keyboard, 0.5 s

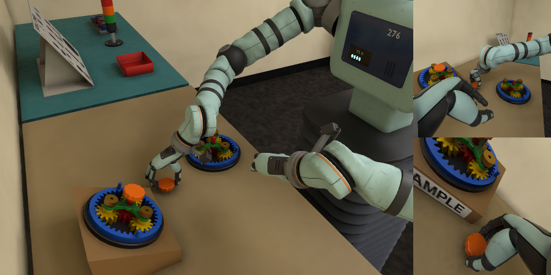R -108 600 608, 0 100 0, -98 0 -18, 38, tips 13 12 105, 18 63 105, 4 62 105. L 130 462 520, 11 73 67, 99 0 -17, 3, tips 12 -28 104, 13 -51 106, 5 -37 62. Base. Camera 620, 0 60 80, 100 0 0

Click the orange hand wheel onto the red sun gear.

R> d9 r42 w11 x16 thumb -1 3 0 index 0 -2 0 middle 0 -4 0
